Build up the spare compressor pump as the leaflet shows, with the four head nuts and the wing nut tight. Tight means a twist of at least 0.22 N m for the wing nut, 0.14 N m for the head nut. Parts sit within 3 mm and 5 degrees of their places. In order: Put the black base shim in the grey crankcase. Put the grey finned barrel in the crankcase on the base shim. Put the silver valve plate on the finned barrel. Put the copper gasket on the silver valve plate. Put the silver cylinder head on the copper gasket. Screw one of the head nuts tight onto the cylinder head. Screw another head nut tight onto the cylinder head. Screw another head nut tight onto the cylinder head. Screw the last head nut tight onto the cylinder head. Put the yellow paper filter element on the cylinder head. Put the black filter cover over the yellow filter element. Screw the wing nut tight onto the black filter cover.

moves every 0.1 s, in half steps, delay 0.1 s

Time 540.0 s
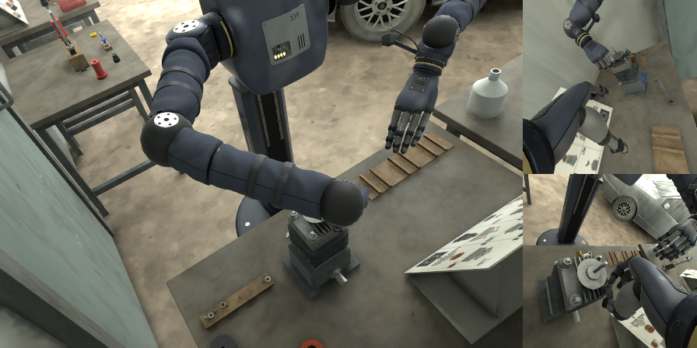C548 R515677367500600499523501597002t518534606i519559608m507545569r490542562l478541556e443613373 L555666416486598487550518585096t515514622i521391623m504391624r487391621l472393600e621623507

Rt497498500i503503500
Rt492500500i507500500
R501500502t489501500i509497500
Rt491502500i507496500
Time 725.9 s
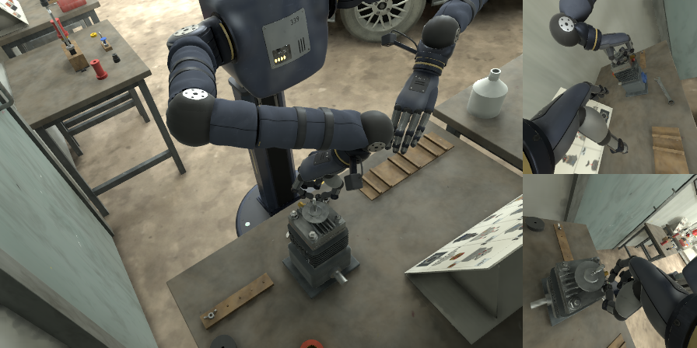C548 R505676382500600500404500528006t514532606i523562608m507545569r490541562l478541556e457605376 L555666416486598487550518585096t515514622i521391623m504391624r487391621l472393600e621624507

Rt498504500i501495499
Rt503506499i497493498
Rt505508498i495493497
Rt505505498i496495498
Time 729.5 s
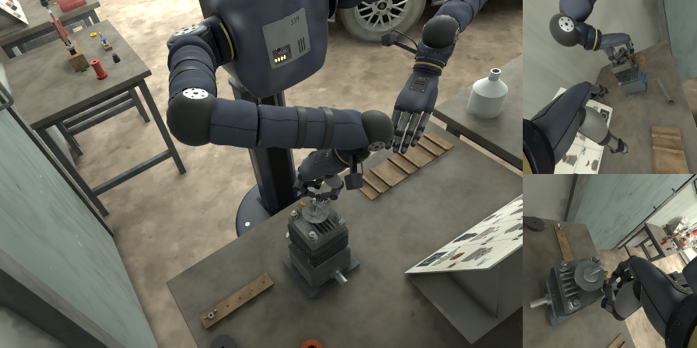C548 R505676382500600499404500528004t519533605i518560608m507545569r490541562l478541556e457605376 L555666416486598487550518585096t515514622i521391623m504391624r487391621l472393600e621624507

Rt491501500i508498500
Rt490502500i509496499
Rt494503500i505496499
Rt499504500i500494499
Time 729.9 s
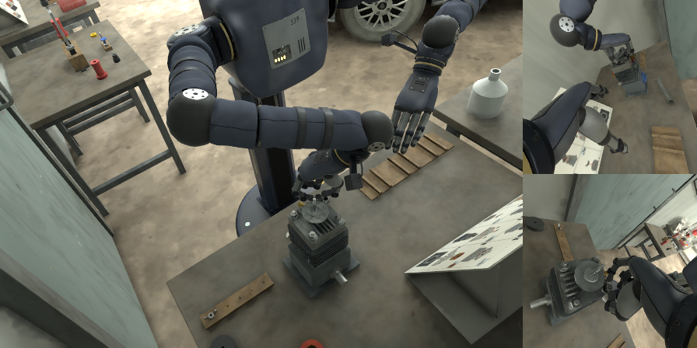C548 R505676382500600500404500528004t510533605i526560608m507545569r490541562l478541556e457605376 L555666416486598487550518585096t515514622i521391623m504391624r487391621l472393600e621624507

Rt504507499i496493499
Rt505507498i495493498
Rt505505499
Rt506504498
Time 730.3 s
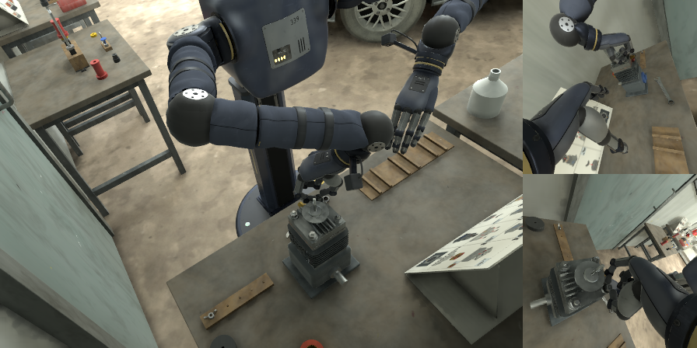C548 R505676382500600500404500528000t509537606i526555608m507545569r490541562l478541556e457605376 L555666416486598487550518585096t515514622i521391623m504391624r487391621l472393600e621624507

Ri497495497
Rt506504498i496495497
Rt507505497
Rt507505497i496495497
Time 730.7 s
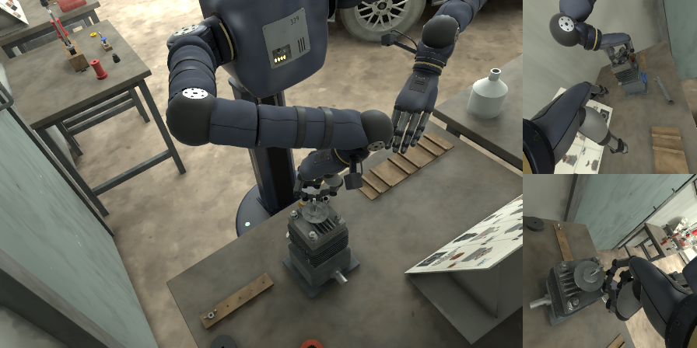C548 R505676383500600500404500528001t511535607i524557609m507545569r490541562l478541556e457605376 L555666416486598487550518585096t515514622i521391623m504391624r487391621l472393600e621624507

Rt507506497
hold
Rt504506497
Rt502499499i499502499
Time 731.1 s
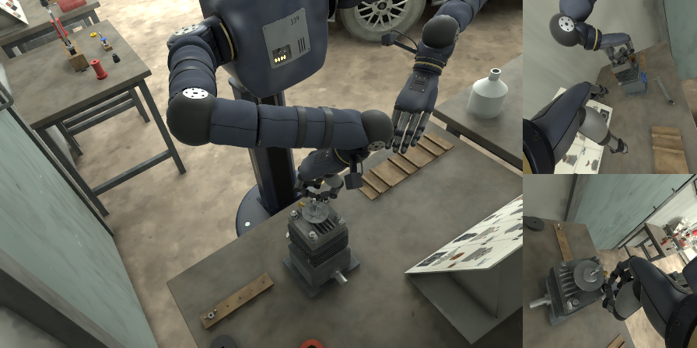C548 R505676383500600500404500528001t517534606i519557609m507545569r490541562l478541556e457605376 L555666416486598487550518585096t515514622i521391623m504391624r487391621l472393600e621624507

Rt502498499i499505499
Rt501497500
Rt497498500i503503500
Rt492500500i507499500
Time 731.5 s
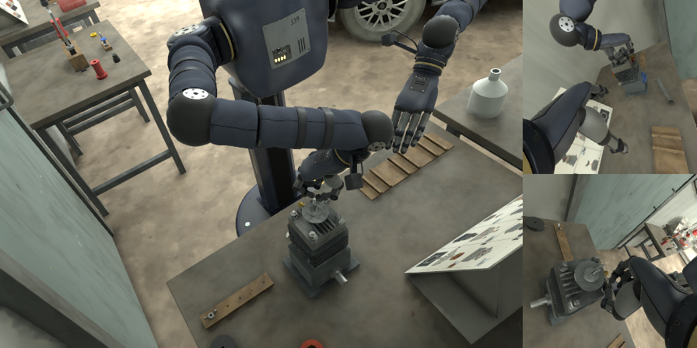C548 R505676382500600500404500528005t519533605i518561608m507545569r490541562l478541556e457605376 L555666416486598487550518585096t515514622i521391623m504391624r487391621l472393600e621624507

Rt489502500i509497500
Rt492503500i507495500
Rt497504500i502495499
Rt502506499i497493498
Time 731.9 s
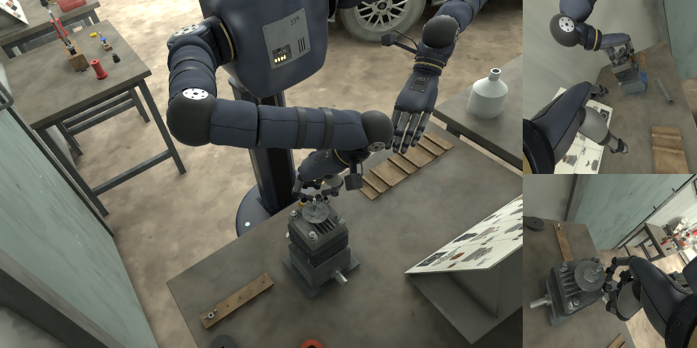C548 R505676382500600500404500528003t508534606i528559608m507545569r490541562l478541556e457605376 L555666416486598487550518585096t515514622i521391623m504391624r487391621l472393600e621624507

Rt505507499i495492498
Rt505505499
Rt506504499i497495498
Rt506504498i496495497
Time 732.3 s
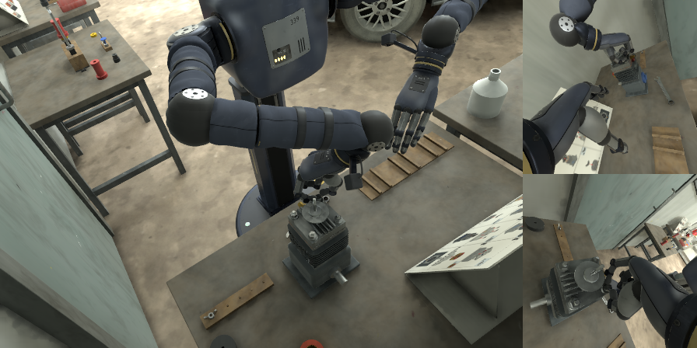C548 R505676382500600500404500528000t509537606i526555609m507545569r490541562l478541556e457605376 L555666416486598487550518585096t515514622i521391623m504391624r487391621l472393600e621624507

Rt507504497
Rt507504497i496495496
Rt507505497i496495496
Rt506506497
